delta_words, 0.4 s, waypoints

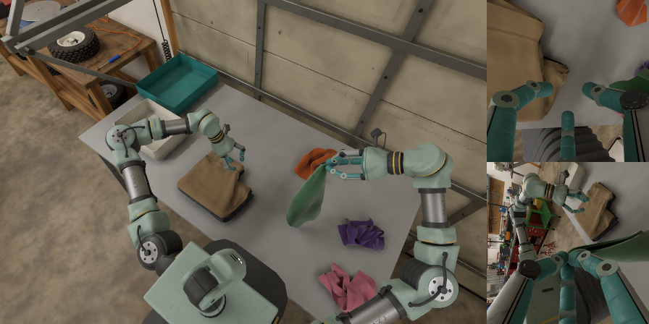R 257 670 445, -80 50 32, 39 85 -34, 1, tips 0 -7 148, 6 5 147, -9 5 150. L -38 934 630, 41 91 -12, 87 -35 34, 42, tips 0 29 146, 25 -15 147, -25 -15 147. Base. Camera 1959, 0 83 56, 100 0 0

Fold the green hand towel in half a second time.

R right 6 down 5 near 8 tipright 1 close 1t500512494i489492493m518490489 L open 1t500501500i500500500m500500500 B500500500
